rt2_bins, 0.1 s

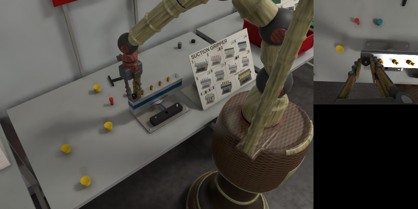R 511 307 169, 0 0 -100, -5 -100 0, 27. Base. Camera -195 831 1018, 50 -48 -72, -70 -72 -1

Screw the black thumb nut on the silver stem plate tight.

0 128 128 128 128 128 104 219 128 128 128
